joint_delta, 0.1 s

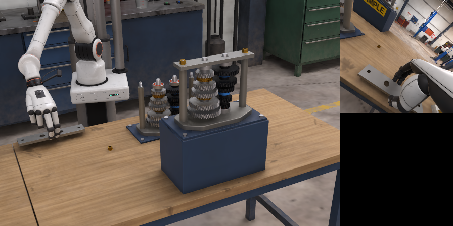R joints 28 20 111 48 38 -101, 629 -164 837, 4 2 -100, 95 31 4, 46, tips 21 33 176, 33 100 178, 9 100 178, -14 61 80, -31 59 72. Torso joints 425. Base. Camera 2315 79 1676, -90 13 -43, 16 99 -2

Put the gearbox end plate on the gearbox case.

R499500497502499501485t503535490i498482496m500482494r500500500l501499500 B500500500
